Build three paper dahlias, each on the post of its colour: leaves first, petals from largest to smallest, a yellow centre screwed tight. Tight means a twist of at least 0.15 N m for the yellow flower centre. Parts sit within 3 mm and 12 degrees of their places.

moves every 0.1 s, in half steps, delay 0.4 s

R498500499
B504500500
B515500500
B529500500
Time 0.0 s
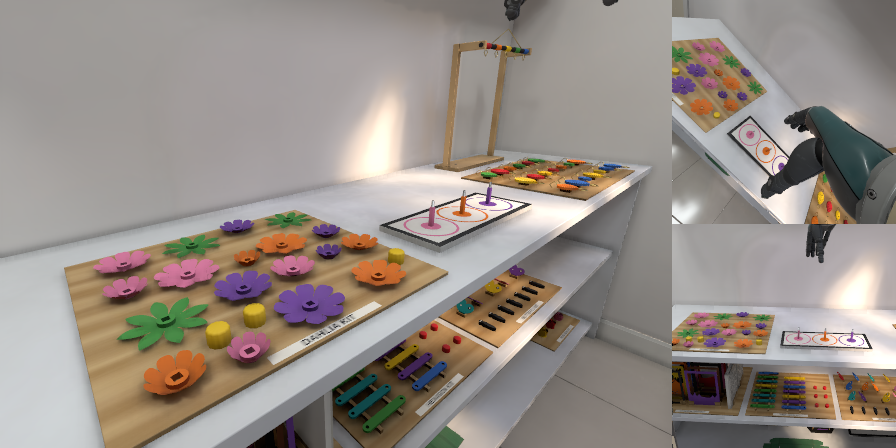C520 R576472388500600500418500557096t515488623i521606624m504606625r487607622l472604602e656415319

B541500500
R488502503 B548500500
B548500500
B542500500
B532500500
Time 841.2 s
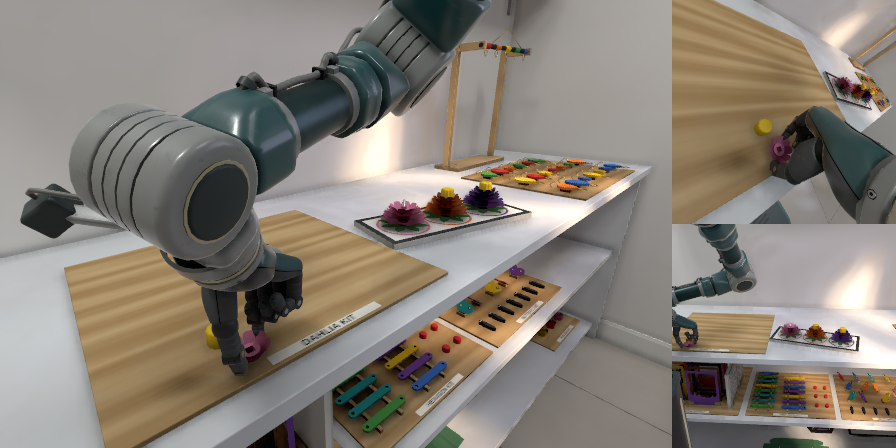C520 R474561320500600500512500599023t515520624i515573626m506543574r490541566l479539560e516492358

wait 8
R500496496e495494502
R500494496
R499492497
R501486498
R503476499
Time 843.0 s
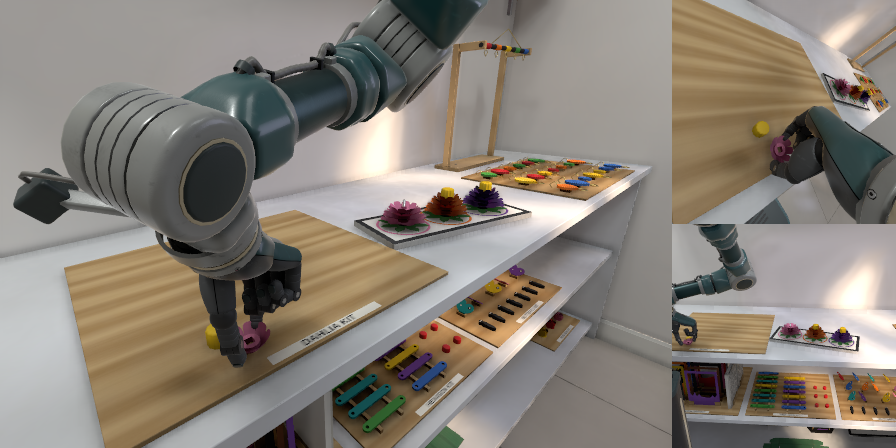C520 R474557320500600500512500599022t515521625i515572625m506543570r490541563l478540557e516490359

R537464558e547460556
R541470565500502500500
R545474571500504500500
R548482574e578454551
R550490575498504499500
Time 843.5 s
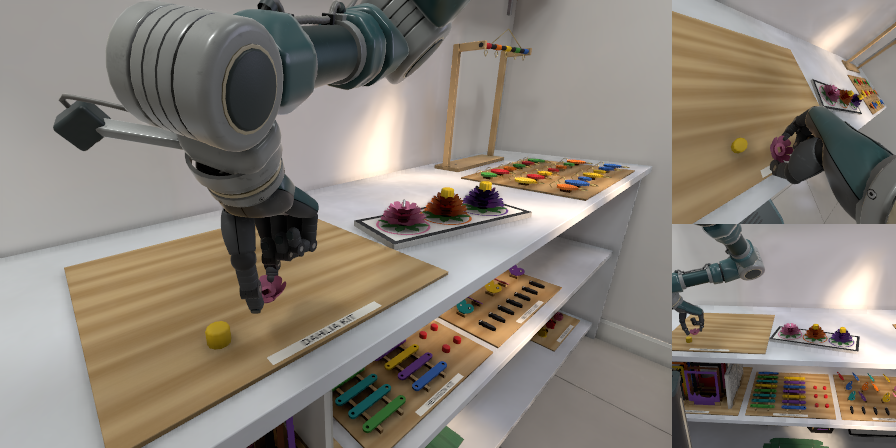C520 R480546329499600499514501599022t515521625i515572625m506543570r490541563l478540557e522479372

R547496576
R545498575499504502500e585452532
R546500573499504502500
R548500574499504502500
R548500574
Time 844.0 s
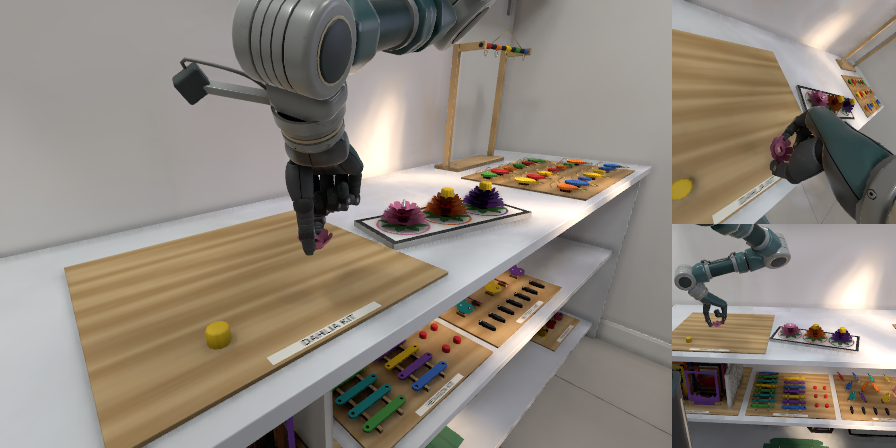C520 R493541349499600497517503598022t515521625i515572625m506543570r490541563l478540557e543468384

R550500575500504500500
R547498576499504502500
R547498576497504501500e571454497
R547500576497504501500
R547500576499504502500
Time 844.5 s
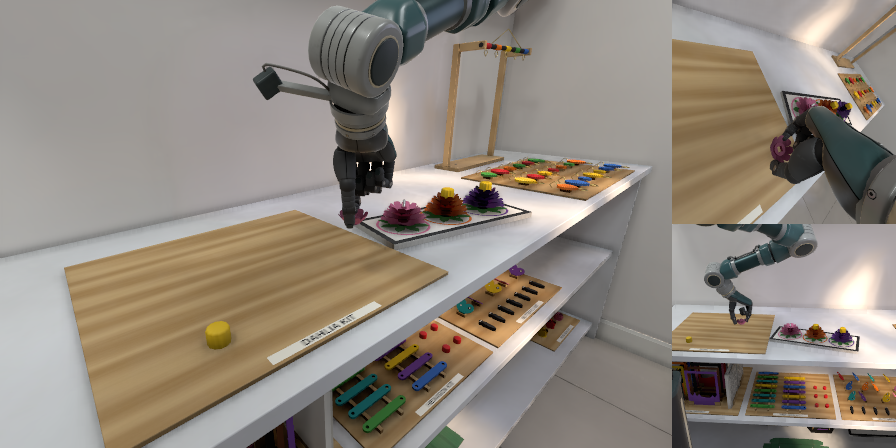C520 R505541370498600496520504598021t515521625i515571625m506543570r490541563l478540557e565456388

R547500572
R542500567500504500500t500503499i500497500
R536502560
R532504552499504502500
R529506544
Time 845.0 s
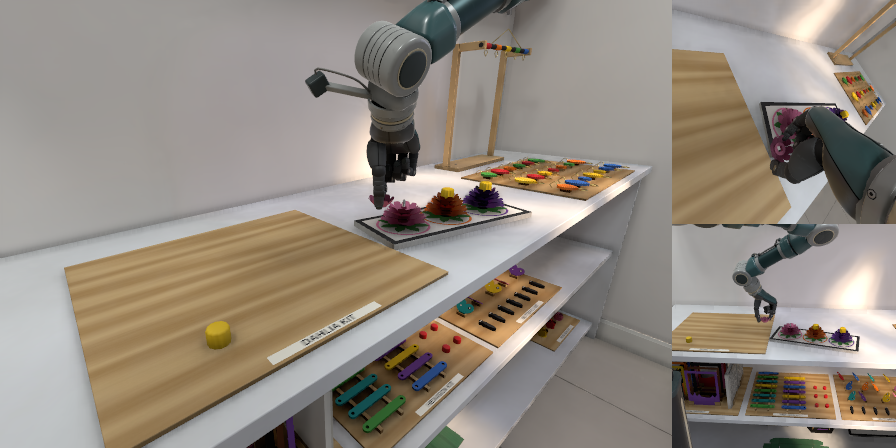C520 R518541391496600495524506597021t515522624i515571625m506543570r490541563l478540557e583446386

R525506537
R520504529
R515504520500502500500
R512504512
R507502508
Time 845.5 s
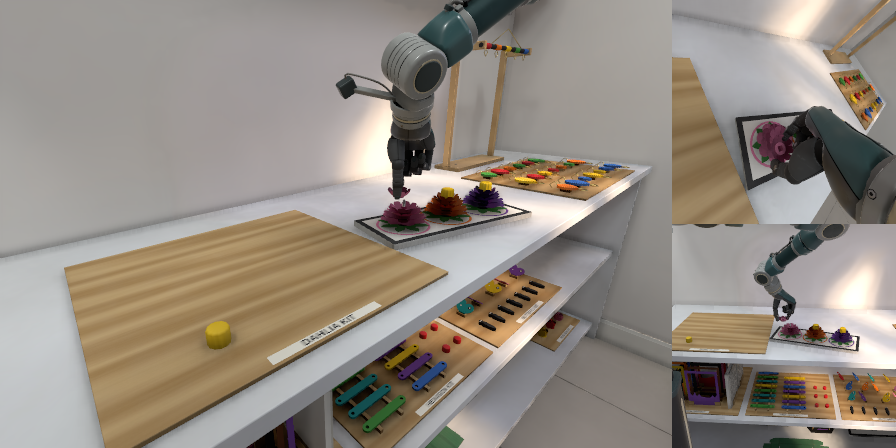C520 R527543406496600494526507596020t515522624i515571625m506543570r490541563l478540557e589443383

hold
hold
hold
hold
hold
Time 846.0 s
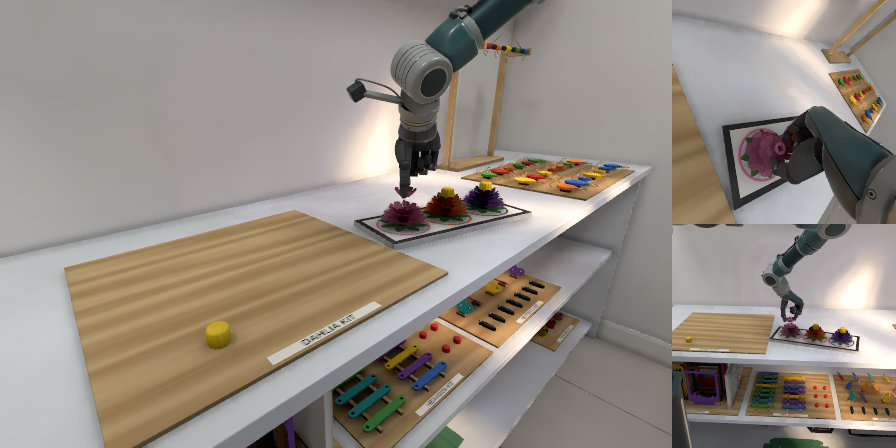C520 R530544411496600493527507596020t515523624i515571625m506543570r490541563l478540557e591442382

R500500496502500501500
R498502495504500502500
R498502495504502502500
R497502497504502502500
R499504497
R501506498
R501508498
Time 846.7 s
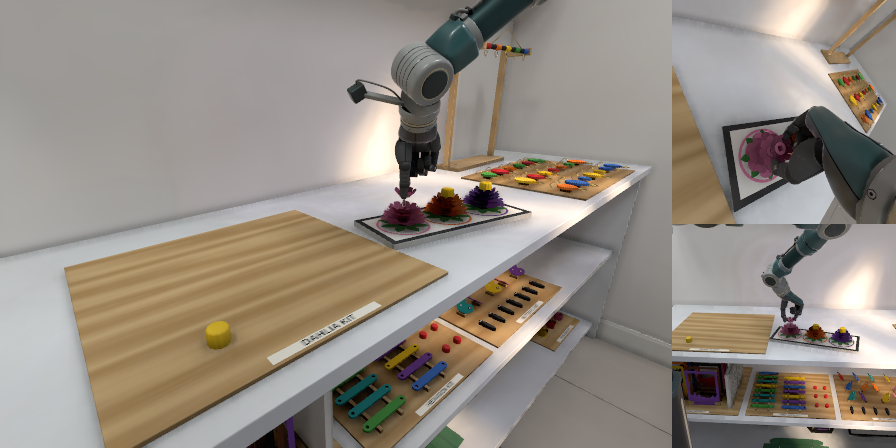C520 R530544410495600495527506596020t515523624i515571625m506543570r490541563l478540557e590442383

R500508496
R500508496
R499506497
R501506498
R501506498
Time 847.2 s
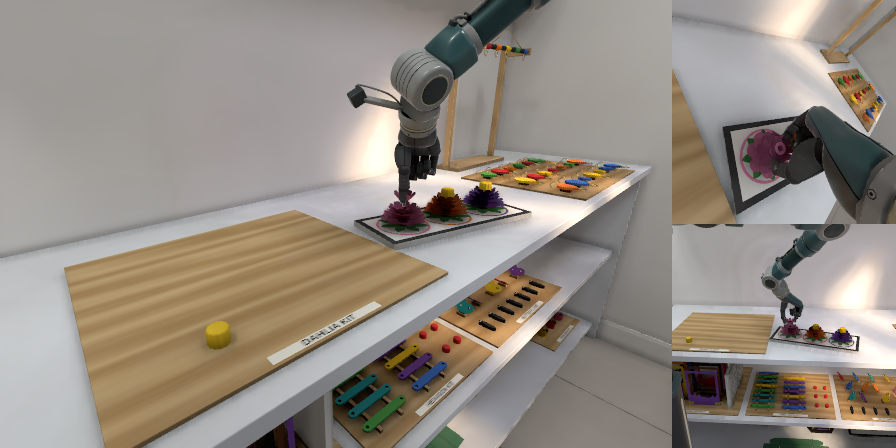C520 R530547410494600496528505596020t515523624i515571625m506543570r490541563l478540557e589444383

Re492496503
hold
hold
hold
hold
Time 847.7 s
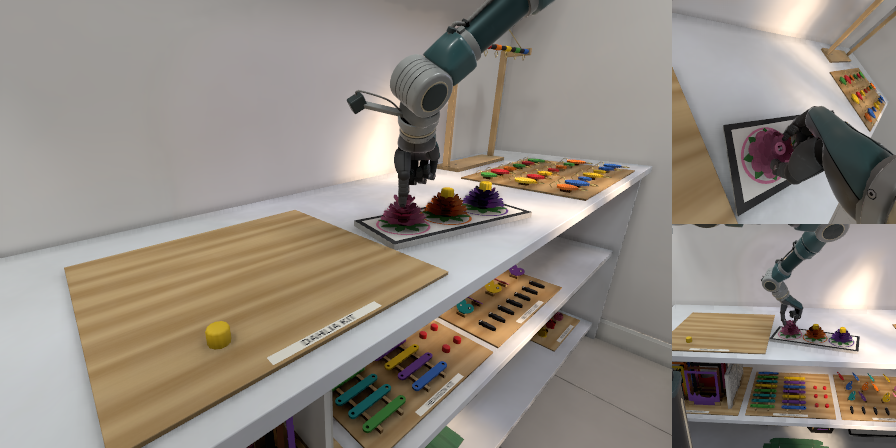C520 R530548410494600496528505596020t515523624i515571625m506543570r490541563l478540557e588444384

hold
R500498496501500498500
hold
R499500497
R501502498
R501502498
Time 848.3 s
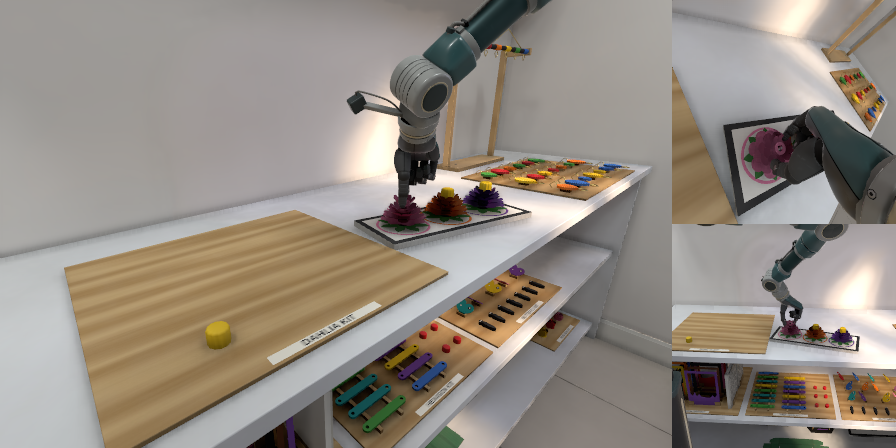C520 R530548410494600496528505596020t515523624i515571625m506543570r490541563l478540557e587444384

R501502498
hold
hold
hold
hold
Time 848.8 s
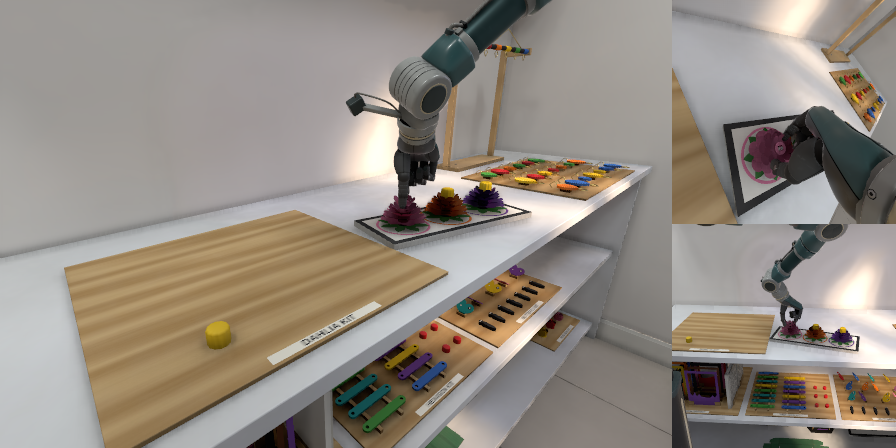C520 R530549410495600496528505596020t515523624i515571625m506543570r490541563l478540557e587444384

R500498496
hold
R502500496
hold
hold
R501500498
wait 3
Rt499501500i500498500
Rt500501500i500500501
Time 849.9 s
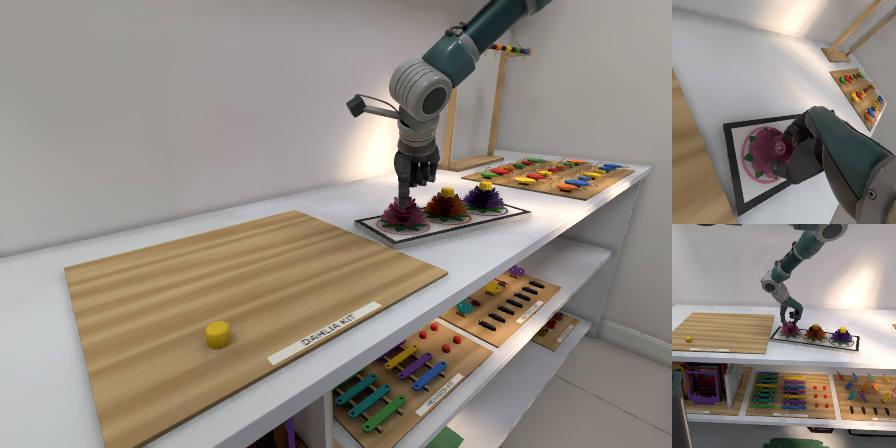C520 R530549410495600496528505596020t515523624i515571625m506543570r490541563l478540557e587444384

Rt500499500i500501500
Rt500498500i500502500
Rt500497500i500503499
Rt500496500i500504500
Rt501494500i500508500m500500502r500500501l500500501
Ri500508500m500500503r500500502
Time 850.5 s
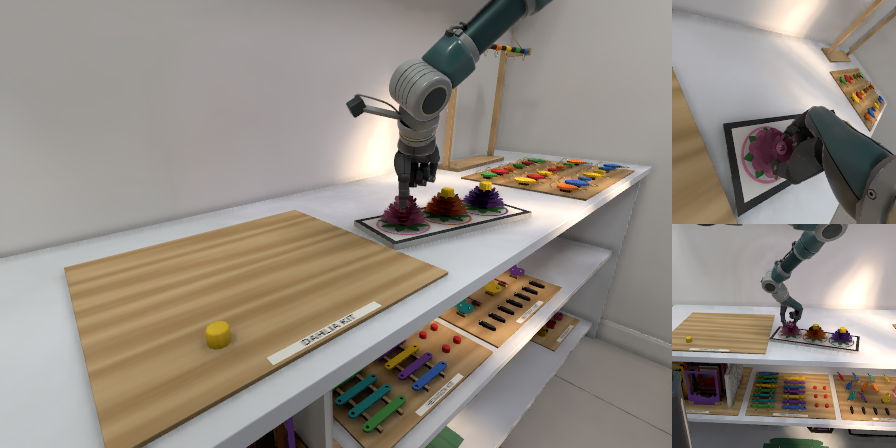C520 R530549410495600496528505596021t515522624i515572626m506543570r490541563l478540557e587444384

Rt500497500i500508500m500500503l500499502
Ri500502500m500500502r500500502l500500501
Ri500499500l500500501
Ri500498500m500500501l501500501
hold
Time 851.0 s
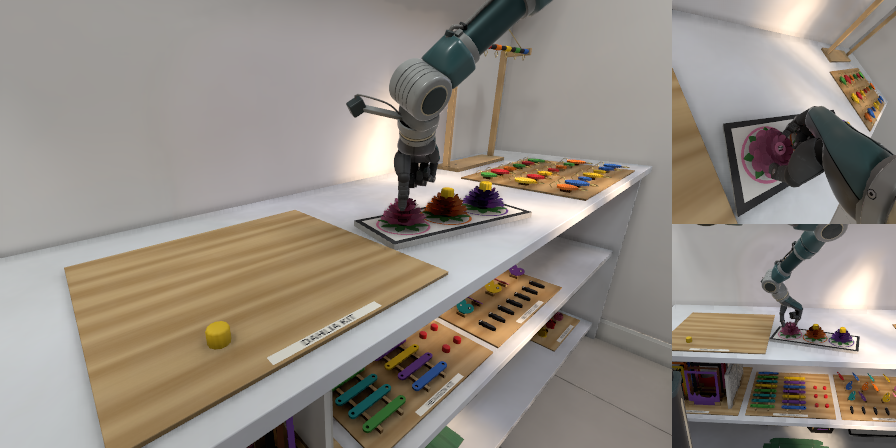C520 R530549410495600496528505596031t515516624i515579625m506543572r491541564l478540558e587444384

Ri500499500
hold
hold
hold
hold
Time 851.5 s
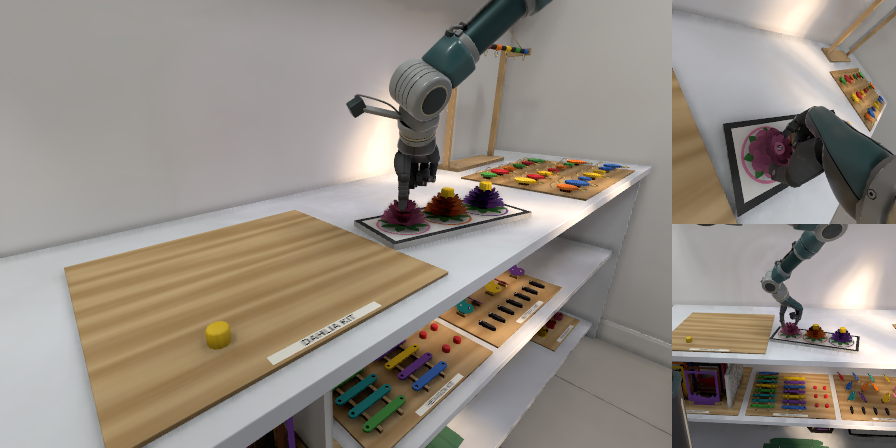C520 R530549410495600496528505596032t515515624i515579625m506543574r491541565l479539559e587444384

R499496497
R499494497
R502490496
R502488496
R501484498
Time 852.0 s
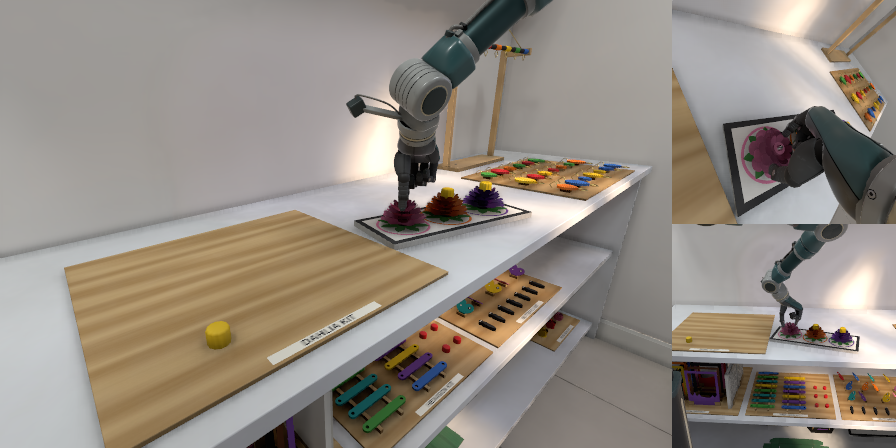C520 R530549410495600496528505596031t515515624i515579625m506543574r491541565l479539559e587444384

R498482499
R499484497
R501486498
hold
R501496498
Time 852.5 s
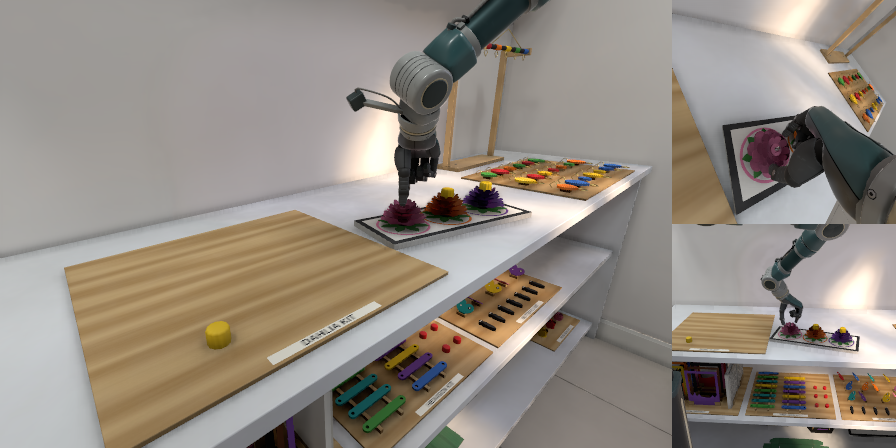C520 R530547410495600496528505596031t515515624i515579625m506543574r491541565l479539559e588443384

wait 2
R499498493
R494496489500498500500
R487494481500496500500
R481492474500494500500
R476492465500492500500
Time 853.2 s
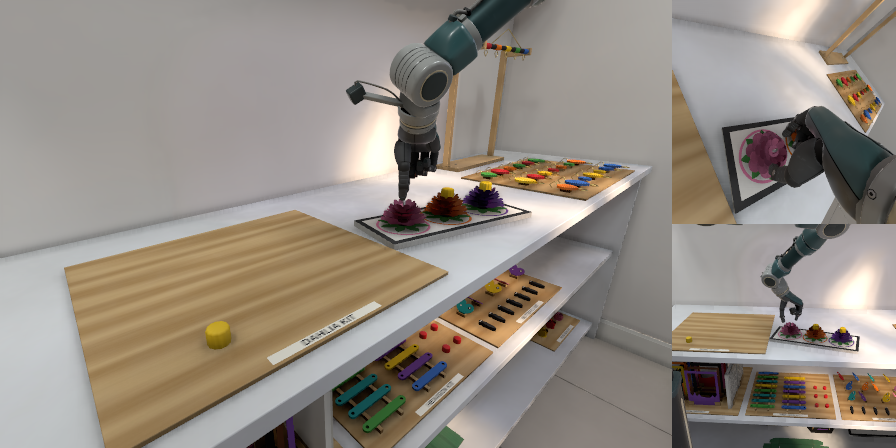C520 R530544410495600496528505596031t515515624i515579625m506543574r491541565l479539559e589442383

R471492458500492500500
R462494448503490499500
R455496440503486499500
R450498431501484498500
R446500425500482500500e452522514
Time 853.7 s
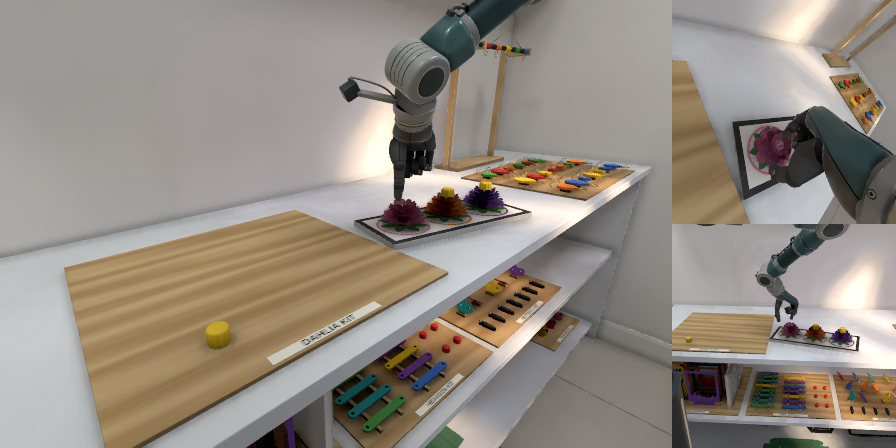C520 R526543405495600496524505597031t515515624i515579625m506543574r491541565l479539559e588443384

R444500420500482500500
R441500421503482499500
R442502419503482499500
R442502419500482500500
R444502420500480500500e428534498
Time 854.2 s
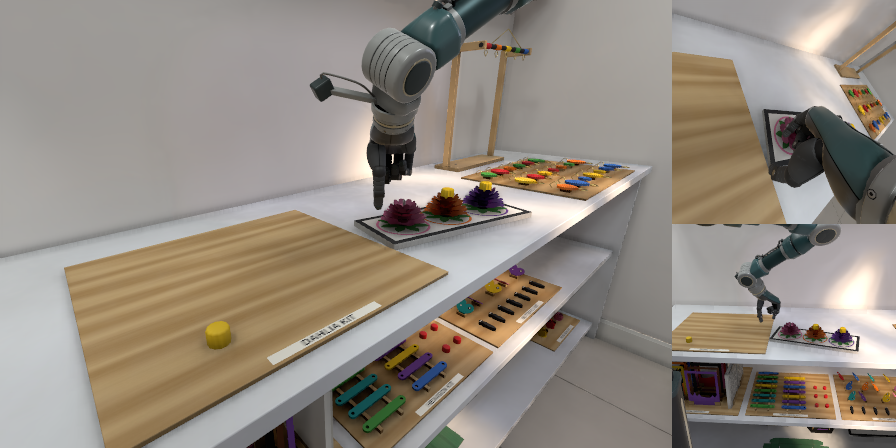C520 R514543389497600497511504599031t515515624i515579625m506543574r491541565l479539559e579448387

R444504420503480499500
R443504422503482499500
R443506422501482498500e421536484
R442506424500482500500
R440508423502482501500e419532475
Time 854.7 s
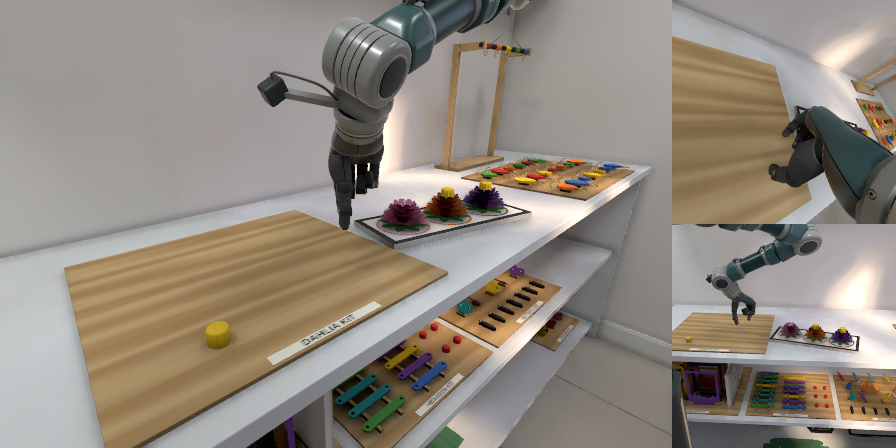C520 R496543367498600498492502600031t515515624i515579625m506543574r491541565l479539559e556460388

R443512422503482499500
R444516424501482498500
R450520431500484500500e435528464
R455520438502484501500
R463520446502486501500
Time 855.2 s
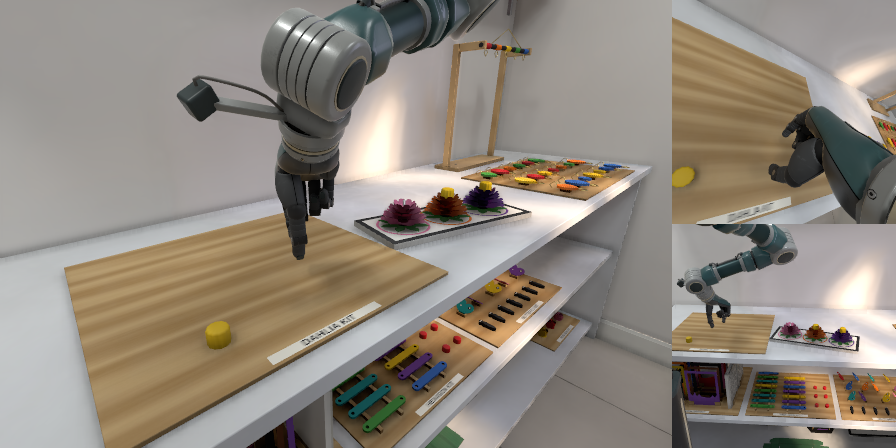C520 R482545349499600499477501597031t515515624i515579625m506543574r491541565l479539559e538468384

R470518454500490500500
R476514465500492500500
R482510472500494500500e474506484
R489508480500496500500
R492504488
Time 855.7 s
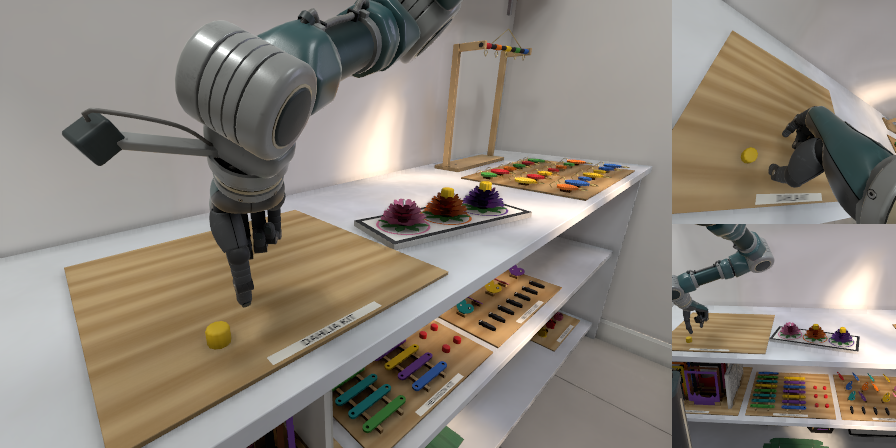C520 R469550332500600500463500593031t515515624i515579625m506543574r491541565l479539559e521476374

R496502494500498500500
hold
hold
R501498498
hold
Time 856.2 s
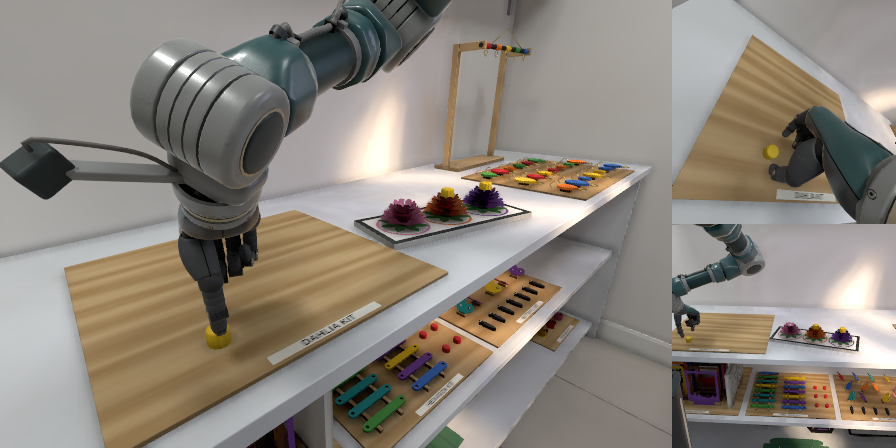C520 R464553325500600500458500591031t515515624i515579625m506543574r491541565l479539559e515479369

Rt500497501i501504501m500500504
Rt500489502i503513502m499502521
Rt500480501i505518501m498522542
Rt500478499i506521498m500555545
Rt500484497i506514497m501554529
Rm502541509
Rm501518500
